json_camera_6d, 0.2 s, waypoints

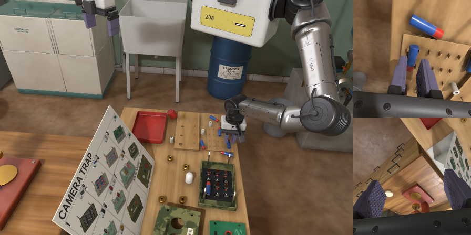R -246 -299 880, -4 78 63, 84 37 -40, 94. L 222 89 1116, -4 78 63, -100 -8 3, 19. Base. Camera 803, 4 -78 -63
{"right": {"position": [-0.246, -0.299, 0.880], "rotation": [0.545, -0.509, 0.666, 0.837, 0.371, -0.402], "gripper": 0.094}, "left": {"position": [0.222, 0.089, 1.116], "rotation": [-0.070, 0.626, -0.776, -0.997, -0.076, 0.029], "gripper": 0.019}, "base": [0.000, 0.000, 0.000]}

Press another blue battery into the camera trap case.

{"right": {"position": [-0.246, -0.299, 0.880], "rotation": [0.545, -0.509, 0.666, 0.837, 0.371, -0.402], "gripper": 0.094}, "left": {"position": [0.222, 0.099, 1.124], "rotation": [-0.079, 0.626, -0.776, -0.996, -0.081, 0.036], "gripper": 0.019}, "base": [0.000, 0.000, 0.000]}
